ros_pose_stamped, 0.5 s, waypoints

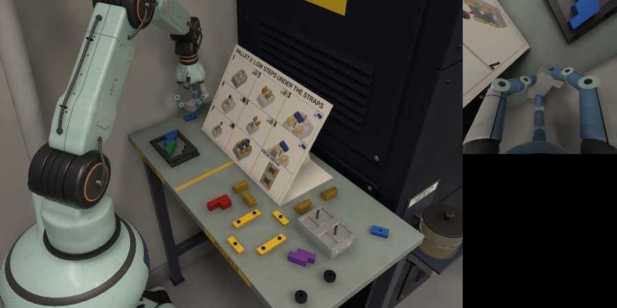R 392 389 942, 0 -1 -100, -52 85 0, 36, tips 0 -15 145, 28 15 146, -28 14 146. Base. Camera 10 -697 1679, 32 69 -65, 89 -46 -4
pose: {position: {x: 0.3916, y: 0.3890, z: 0.9418}, orientation: {x: 0.270, y: -0.963, z: 0.003, w: 0.001}}
gripper: {position: 0.0361}
thumb: {thumb_x: 0.0000, thumb_y: -0.0151, thumb_z: 0.1453}
index: {index_x: 0.0284, index_y: 0.0145, index_z: 0.1459}
middle: {middle_x: -0.0277, middle_y: 0.0144, middle_z: 0.1464}
base: {forward: 0.0000, left: 0.0000, turn_left: 0.000}

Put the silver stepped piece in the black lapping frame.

pose: {position: {x: 0.3406, y: 0.3340, z: 0.9423}, orientation: {x: 0.545, y: -0.838, z: 0.008, w: 0.003}}
gripper: {position: 0.0215}
thumb: {thumb_x: 0.0000, thumb_y: -0.0103, thumb_z: 0.1433}
index: {index_x: 0.0193, index_y: 0.0110, index_z: 0.1431}
middle: {middle_x: -0.0172, middle_y: 0.0097, middle_z: 0.1432}
